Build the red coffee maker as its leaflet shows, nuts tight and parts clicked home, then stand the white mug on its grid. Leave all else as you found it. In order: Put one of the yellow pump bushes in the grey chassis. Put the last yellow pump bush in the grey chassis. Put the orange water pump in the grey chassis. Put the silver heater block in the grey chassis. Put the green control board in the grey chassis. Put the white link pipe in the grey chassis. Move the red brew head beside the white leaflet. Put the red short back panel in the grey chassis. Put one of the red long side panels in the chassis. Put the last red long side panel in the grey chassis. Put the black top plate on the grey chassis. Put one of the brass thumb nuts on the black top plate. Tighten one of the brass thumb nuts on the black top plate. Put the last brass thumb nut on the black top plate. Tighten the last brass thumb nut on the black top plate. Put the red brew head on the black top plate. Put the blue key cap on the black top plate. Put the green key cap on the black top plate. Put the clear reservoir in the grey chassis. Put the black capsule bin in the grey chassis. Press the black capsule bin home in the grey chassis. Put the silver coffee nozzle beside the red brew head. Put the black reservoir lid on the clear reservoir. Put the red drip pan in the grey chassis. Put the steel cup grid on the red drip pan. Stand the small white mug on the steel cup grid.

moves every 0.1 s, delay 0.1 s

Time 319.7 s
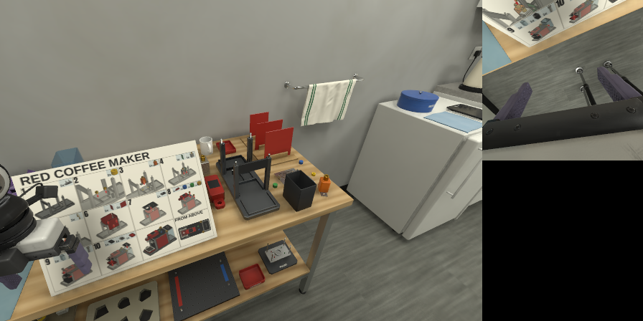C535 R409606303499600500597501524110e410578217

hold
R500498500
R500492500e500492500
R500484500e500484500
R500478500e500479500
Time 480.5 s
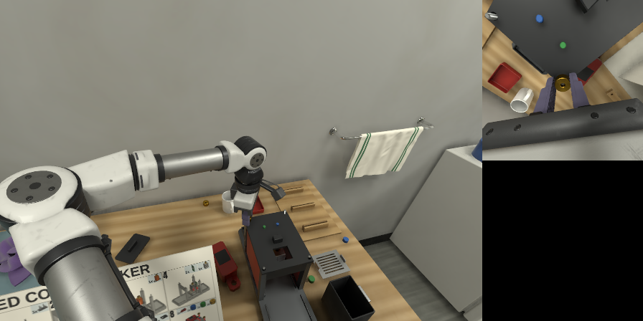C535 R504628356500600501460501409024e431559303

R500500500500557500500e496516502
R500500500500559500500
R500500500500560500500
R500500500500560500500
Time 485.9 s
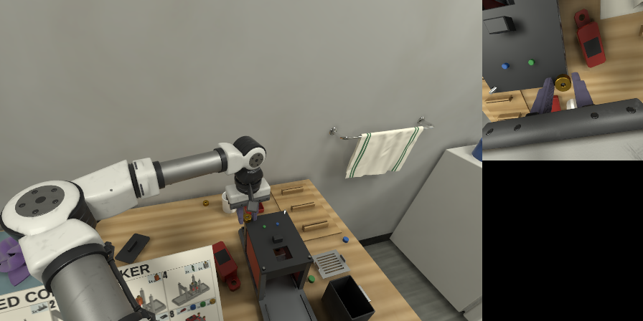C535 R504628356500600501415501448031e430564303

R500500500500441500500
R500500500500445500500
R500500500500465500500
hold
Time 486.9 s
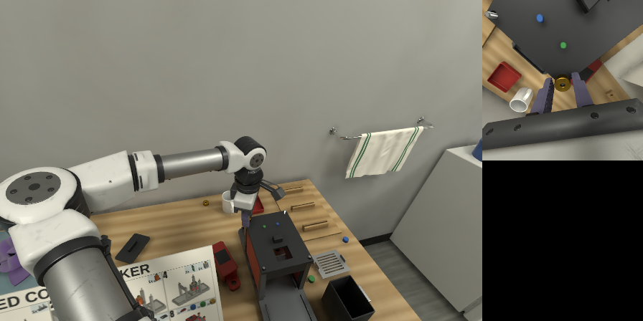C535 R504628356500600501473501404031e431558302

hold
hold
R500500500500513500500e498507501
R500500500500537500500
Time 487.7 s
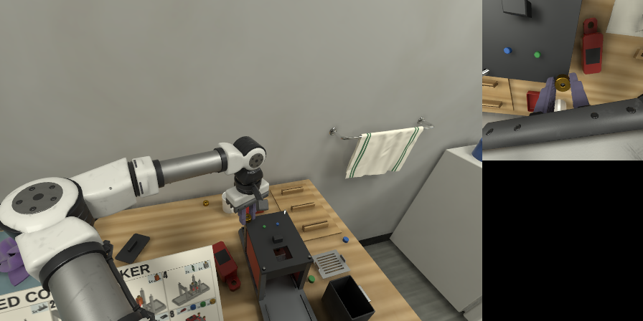C535 R504628356500600501412501452024e430564303

R501500500500559500500
R501500500499559500500
R501500500499560500500
R501500500500560500500
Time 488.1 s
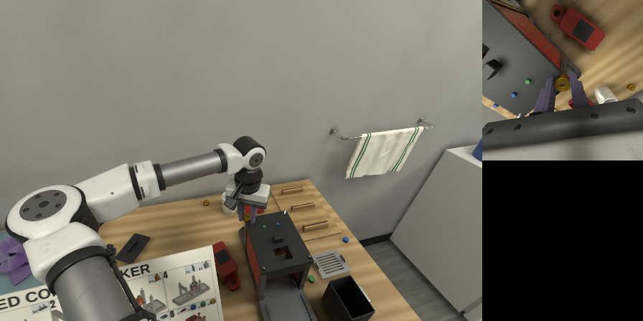C535 R504628356500600500407500538024e429568304

R501500500500559500500e500513503
R501500500500559500500
R502500500500560499500
R502500499500560499500
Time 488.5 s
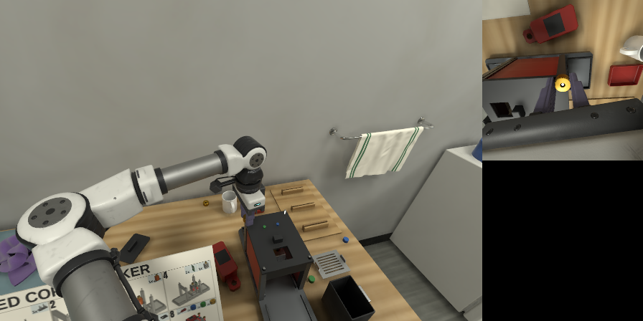C535 R503628356499600500471500596024e429573305

R502500499499560500500
R502500499499559500500
R502500499499559499500
R502500499499560499500
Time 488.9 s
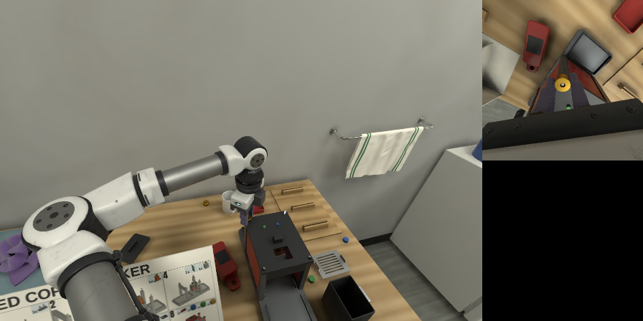C535 R503628356498600501556500583024e429576305

R502500499499560500500
R501500498499560500500
R501500498499560500500
R501500498499559500500
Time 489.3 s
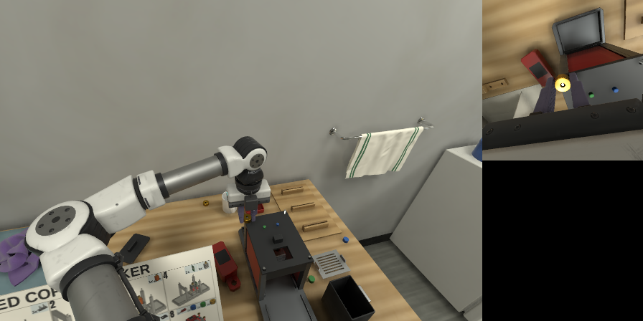C535 R503628356499600502600501509024e429578305

R501500498499559501500
R501500499499560501500e501509502
R501500500500548500500
R501500500500524500500
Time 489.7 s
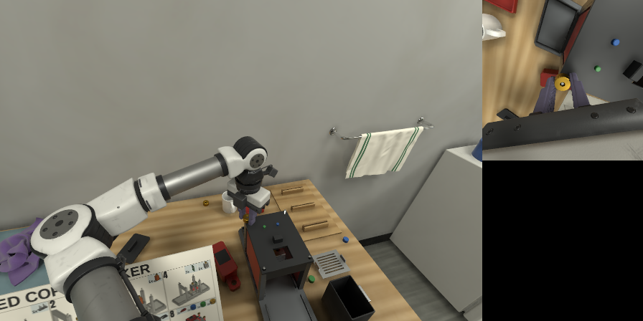C535 R503628356499600501572502431024e429581306

R501500499500507500500
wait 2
R501500499500501500510
R501500499500501500508
hold
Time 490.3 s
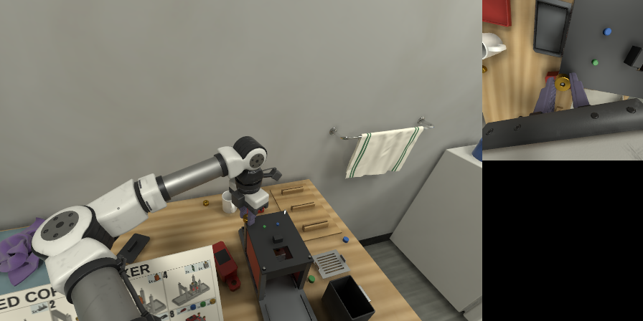C535 R504628356499600501563502423024e429582306

hold
R500500500
hold
R499491501500499500500
R498474502500497500500
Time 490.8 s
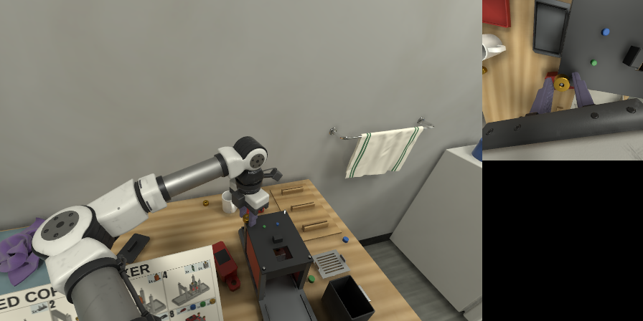C535 R504627356499600501563502422032e429581306

R491474513500491500500
R477491532500481500500
R467508545500475500500
R464516549500473500500
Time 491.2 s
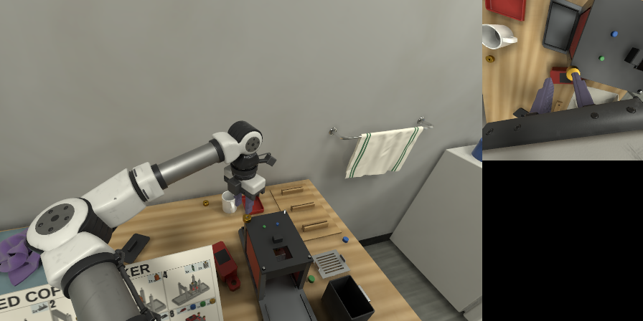C535 R499620363499600501574502432032e430577306

R464518549500473500500
R465518548501473500500
R464519549501473500500
R464520549501473501500
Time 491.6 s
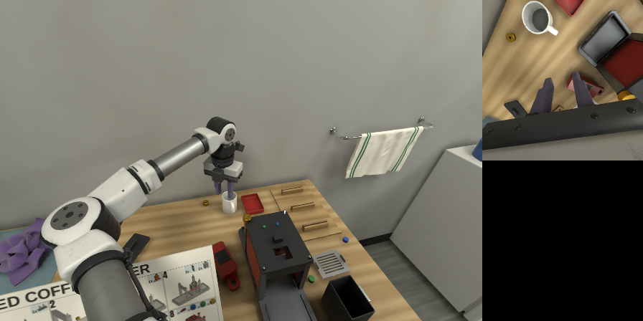C535 R483627383499600500594501467032e432579309

R465523548501473501500
R467528545501473501500
R471534540501474501500
R478541531501475501500
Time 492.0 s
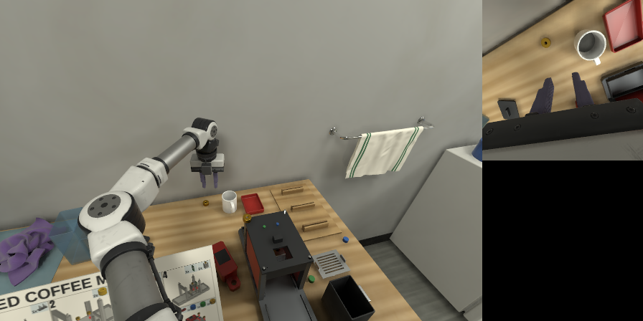C535 R468637403499600500600501506032e442583317

R486542520501481500500
R493538510501489500500
R497527503
R500513501501499501500
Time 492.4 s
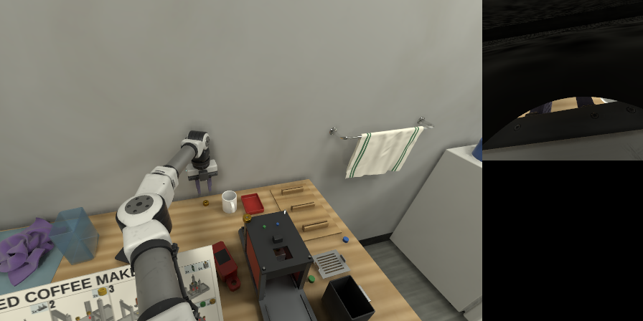C535 R461653413499600500594501534032e451591323

hold
R500500500
hold
hold
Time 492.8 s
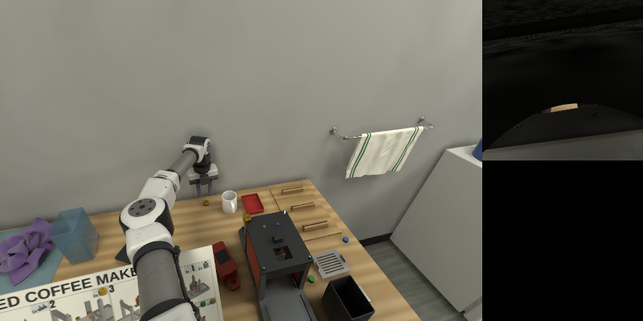C535 R461656413499600501594501534032e451592323

Re500490501
Re501481502
Re502481503
Re502483503
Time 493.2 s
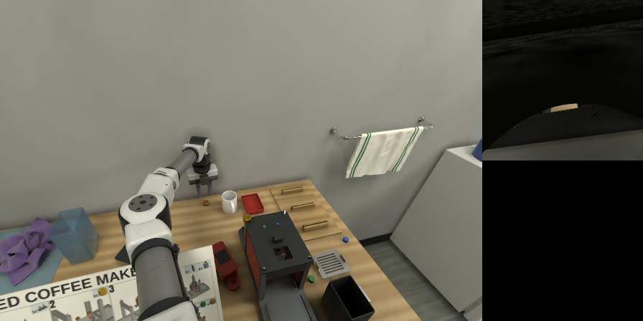C535 R461657413498600501594501534032e451587324

hold
hold
R500501499e508479505
R499500500e510473504
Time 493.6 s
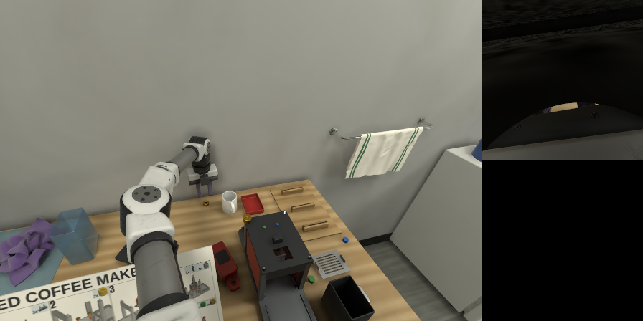C535 R461657413499600501594501534032e452584324

hold
hold
R500501500
hold
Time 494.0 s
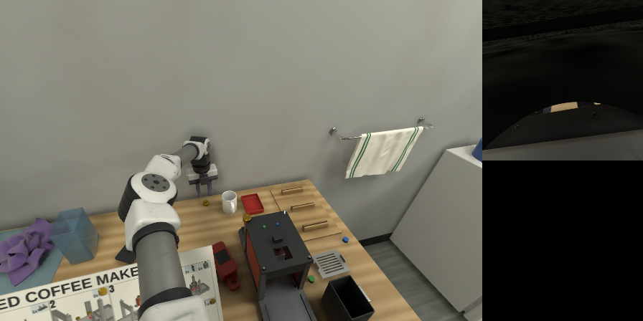C535 R461656413499600501594501534032e454577325

R500500500500500500509
hold
hold
hold
hold
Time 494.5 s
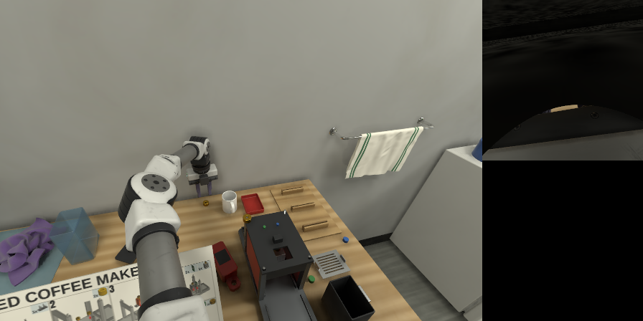C535 R461657413499600501594501534032e454577325

hold
hold
R500507500
R501519500500499500500
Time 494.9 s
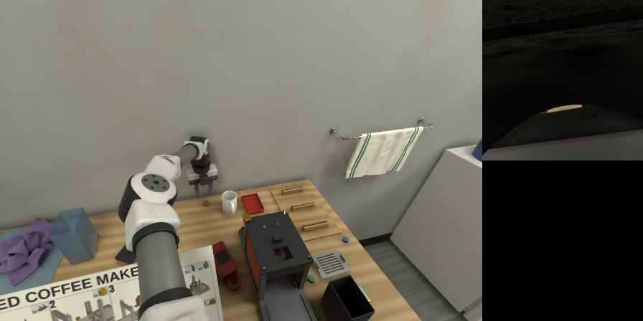C535 R461658413499600501594501534041e454578325

R501525499
R500524500
R500520500500500499500
R500516500
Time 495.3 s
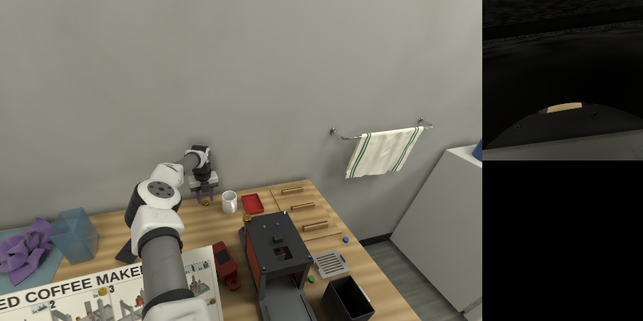C535 R461667413499600500594501535041e455583326

R500511500
hold
hold
hold
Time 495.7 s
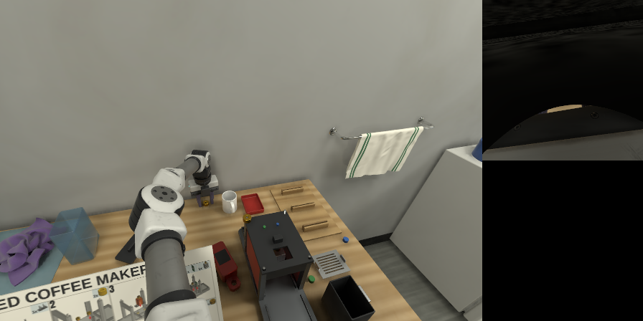C535 R461671413500600500594500535041e456586326

hold
R500500500500500500460
hold
hold
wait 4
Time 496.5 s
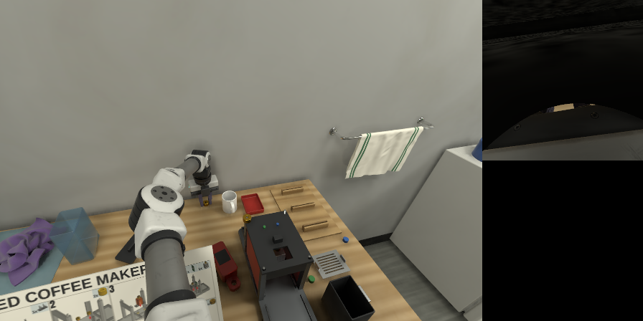C535 R461670413500600500594500535024e456586326

hold
R500498500
R500491500
R500483500
R500477500
R500477500
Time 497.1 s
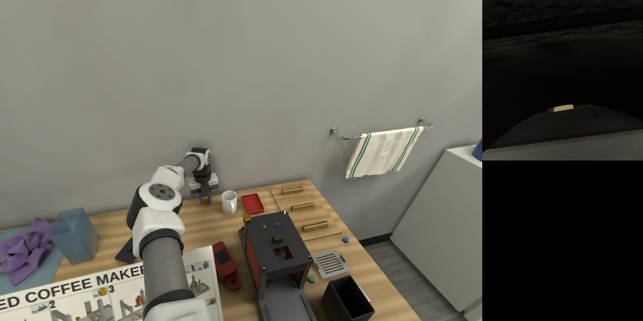C535 R461666413500600501594500535024e455582325

R500486500
R500495500
hold
hold
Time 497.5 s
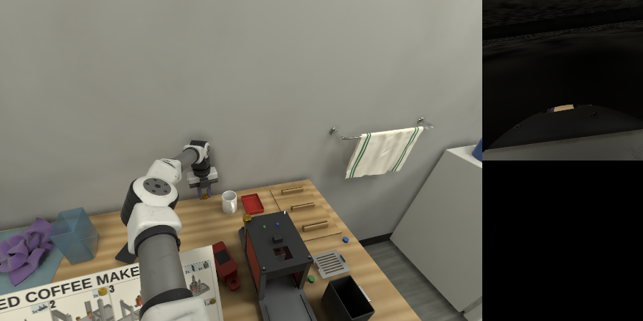C535 R461661413500600500594500535024e454580325

R507487495500496500500
R516475489500492500500
R526469482500489500500
R534471476500487500500
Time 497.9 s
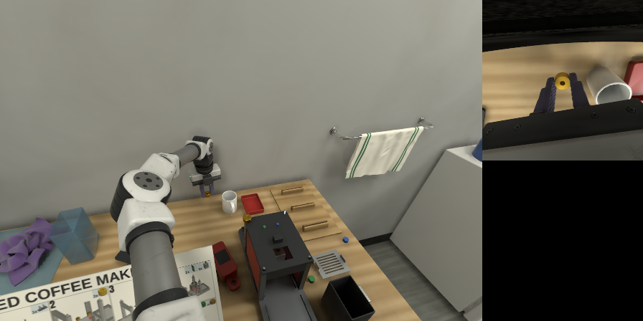C535 R466654410499600501591500542024e452575323

R539473472500485500500e495462488
R541475470499484499500
R542476470499484499500e497476490
R542477470499484499500e495486492
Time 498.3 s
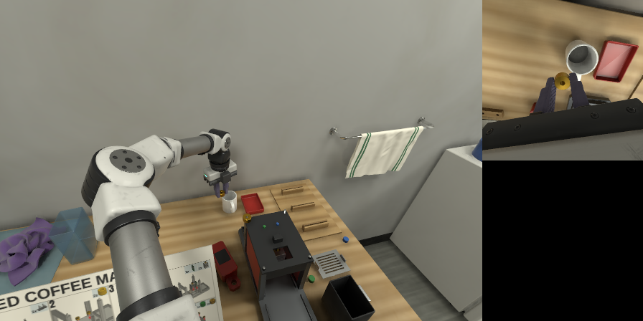C535 R483642398499600501579500561024e449559318

R542477470499485499500e493495494
R542477471500485500500e493502496
R543477471500484500500e497503499
R543476471500484500500e500502501
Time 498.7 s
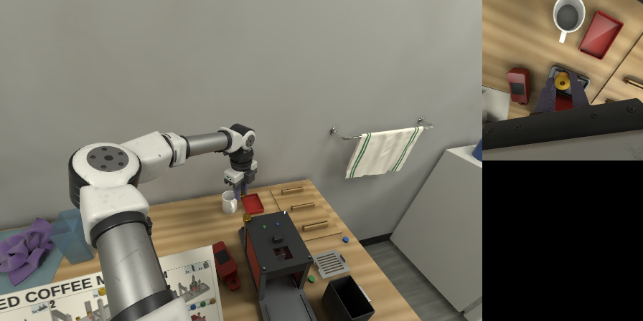C535 R504631383499600501560499580024e446556315

R543476471500485499500e505498503
R542478471499485499500e508499505
R538480473499485500500e510497505
R535484476500487500500e511500507
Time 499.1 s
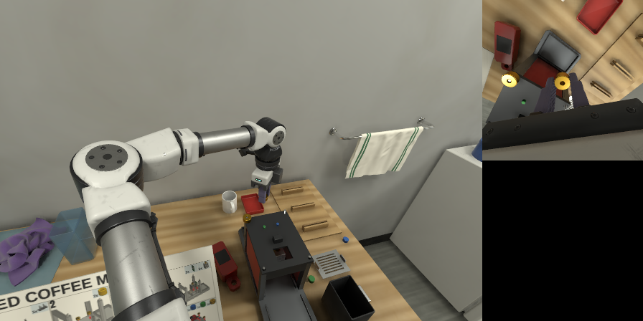C535 R520622372500600501543499590024e448555316

R530489479500490500500e509506508
R524495483500492499500
R516503489500494500500
R510508493499497500500
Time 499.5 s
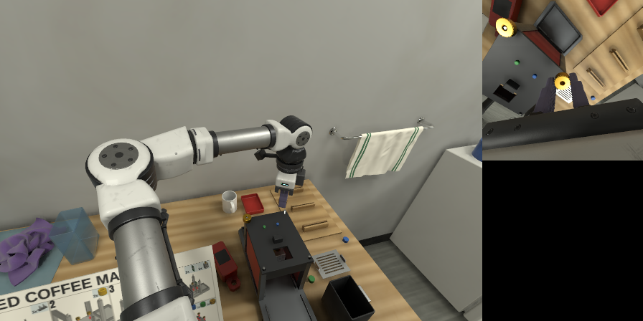C535 R532619364500600502528498596024e453556319

R505507497
hold
R500500500
hold
R500500500501499500500
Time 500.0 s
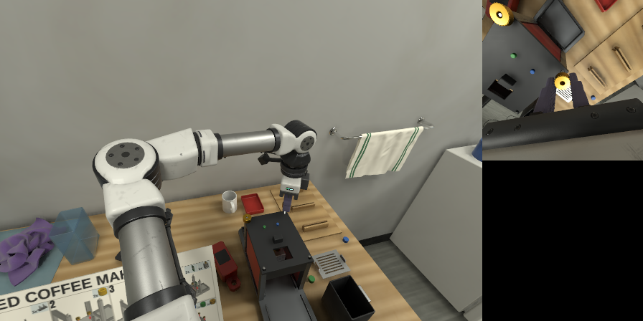C535 R533621363500600501528499596024e454557320

R499501500
R499503500500500500500
R499506501
R500509501
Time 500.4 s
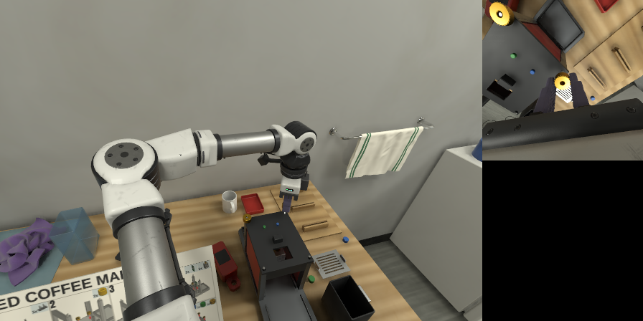C535 R533621363500600501527499596024e454557320

R500510500
R500508500
hold
R500501500
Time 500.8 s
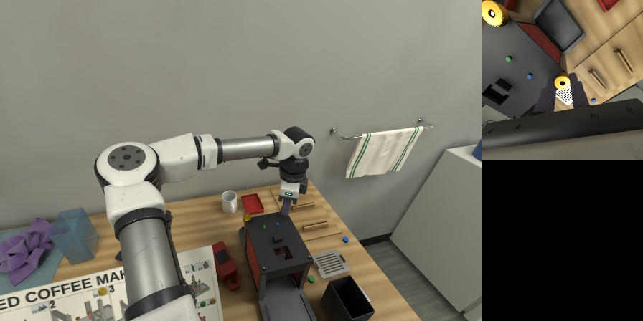C535 R533625363500600501527499596024e453558320

hold
hold
R500502500
R500504500
R500504499
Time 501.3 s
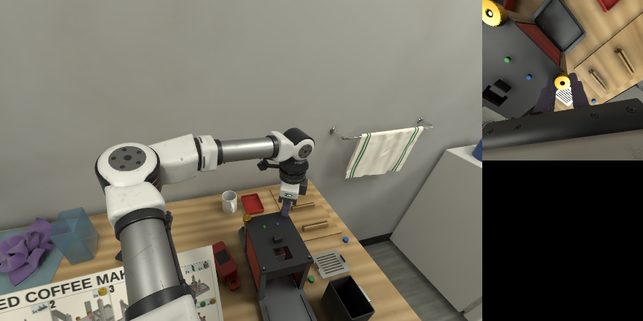C535 R533626363500600501527499596024e453559320

R500502499
hold
hold
R500502499500521500500
R500502499500542500500
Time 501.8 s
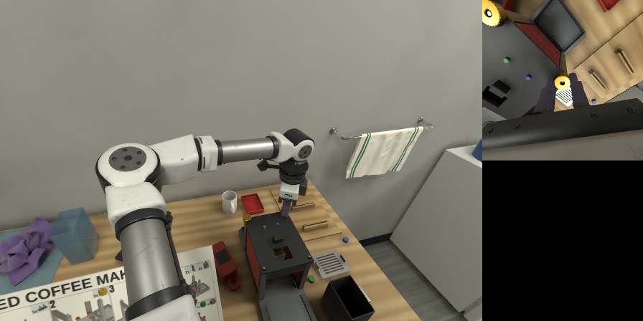C535 R533626363500600501538499592024e453560321

R500502499500551500500
R500502499500552500500
R500502499500551500500
R500502499500551500500
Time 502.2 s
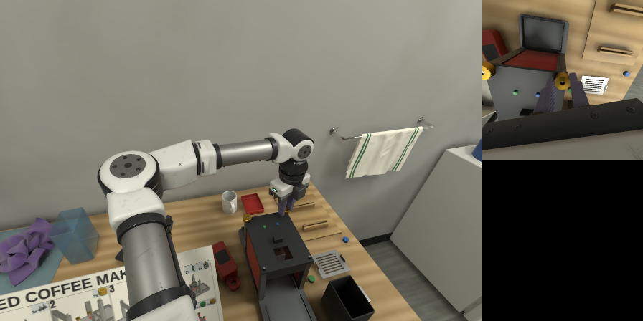C535 R533626363500600501587499550024e452563321

R500502499500552500500
R500502499500552500500
R500502499500552500500
R500502499500551500500
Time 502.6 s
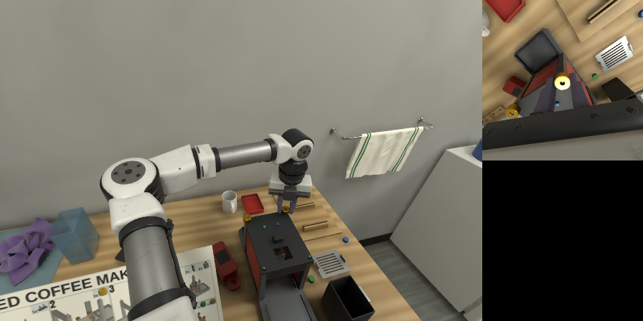C535 R533626363500600501597500476024e452567322

R501502499500551500500
R501502499500548500500
R501502499500531500500
R501502499500512500500
